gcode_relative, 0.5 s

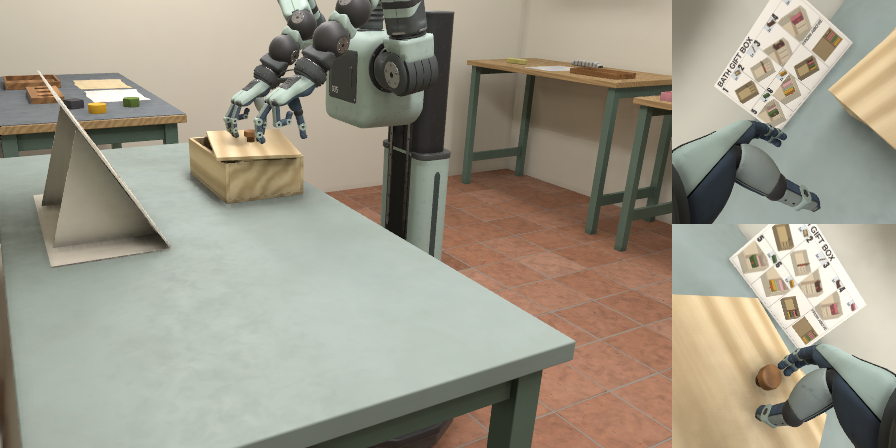R 405 60 124, 0 -1 -100, 100 2 0, 52, tips 12 7 105, 20 71 105, 6 72 105, -8 34 56. L 429 310 165, 0 0 -100, -100 0 0, 76, tips 12 5 104, 20 -84 105, 5 -83 105, -8 -34 56. Base. Camera 915 1430 423, -45 -83 -34, -88 47 2

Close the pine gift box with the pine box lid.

T1 G91 G1 X-0.6 Y13.8 Z0.2 A0.0 B0.0 C0.0 S52.2
